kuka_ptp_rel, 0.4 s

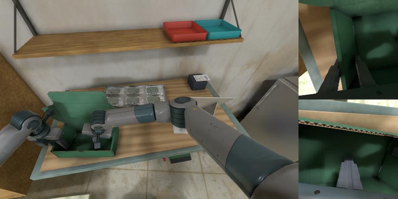R joints 65 -11 -99 80 -123 60 -85, 480 302 848, 11 38 -92, -5 93 37, 0. L joints 1 53 -6 119 53 -100 27, 437 456 871, 7 0 -100, 2 -100 1, 36. Torso joints 813. Base. Head 0 46. Camera 133 2 1540, 69 0 -72, 0 -100 0

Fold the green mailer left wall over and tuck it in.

R: PTP_REL {A1 -0.06, A2 -0.06, A3 -0.04, A4 -0.15, A5 0.00, A6 -0.06, A7 -0.06}
R: GRIP(0.3)
L: PTP_REL {A1 -0.52, A2 -0.03, A3 1.02, A4 -1.27, A5 0.06, A6 0.39, A7 -1.67}
L: GRIP(19.4)
